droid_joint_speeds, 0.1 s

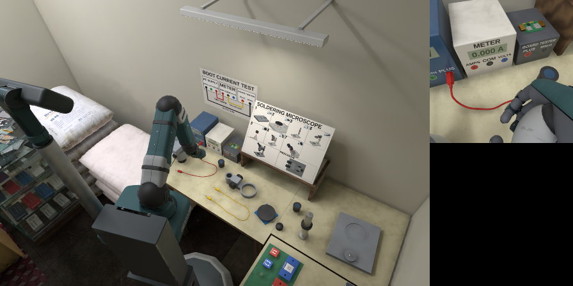R joints -4 53 116 -14 81, 561 73 917, 20 61 -77, 43 -76 -49, 12, tips 17 28 106, 17 66 108, 6 43 75. Torso joints 809. Base. Camera -416 -466 2156, 64 26 -72, 28 -95 -9

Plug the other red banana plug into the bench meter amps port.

[-0.06, 0.02, 0.16, -0.36, -0.48, 0.87, 0.000, 0.000, 0.000, 0.000, 0.000, 0.000, 0.000, 0.000, 0.000, 0.000, 0.000, 0.000, 0.00]
